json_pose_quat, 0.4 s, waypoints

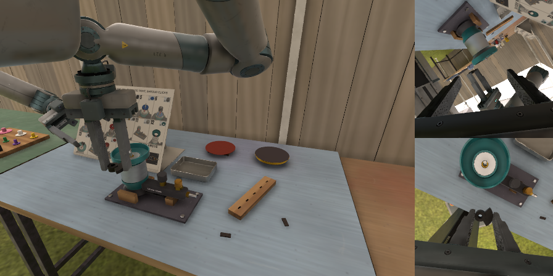R 208 -16 173, 1 0 -100, 33 -94 0, 39. L 315 179 190, -17 -97 -19, 88 -24 42, 103. Base. Camera -105 -379 431, 83 36 -42, 39 -92 -2
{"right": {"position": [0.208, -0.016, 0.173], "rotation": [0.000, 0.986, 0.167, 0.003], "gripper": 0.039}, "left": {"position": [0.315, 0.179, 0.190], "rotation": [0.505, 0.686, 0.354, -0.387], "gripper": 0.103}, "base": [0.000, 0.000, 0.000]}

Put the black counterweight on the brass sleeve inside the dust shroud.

{"right": {"position": [0.277, 0.013, 0.193], "rotation": [0.002, 0.999, 0.050, 0.001], "gripper": 0.032}, "left": {"position": [0.315, 0.179, 0.189], "rotation": [0.504, 0.686, 0.354, -0.386]}}
